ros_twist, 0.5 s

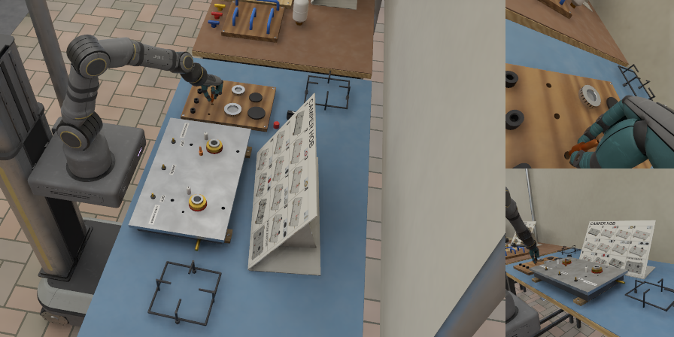R 385 303 30, 0 1 -100, 82 57 0, 3, tips 13 27 104, 15 46 105, 5 38 53. Base. Camera 713 -1008 1229, -9 65 -76, 98 17 3

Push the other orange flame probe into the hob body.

twist: {linear: {x: 0.000, y: -0.016, z: 0.065}, angular: {x: 0.00, y: 0.00, z: -0.02}}
gripper: {position: 0.000}
thumb: {thumb_x: 0.000, thumb_y: 0.000, thumb_z: 0.000}
index: {index_x: 0.000, index_y: 0.000, index_z: 0.000}
middle: {middle_x: 0.000, middle_y: 0.000, middle_z: 0.000}
cmd_vel: {linear: {x: 0.000, y: 0.000}, angular: {z: 0.000}}
